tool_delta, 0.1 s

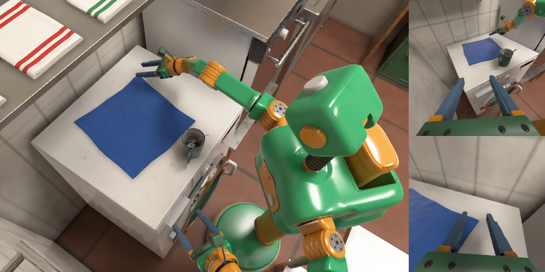R -174 934 800, -84 48 26, 30 0 95, 45. L 22 782 173, -46 53 71, 84 1 54, 60. Camera 1837, 7 88 48, 100 -8 0

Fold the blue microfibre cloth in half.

R486503525500500500494 L500500501500500500500
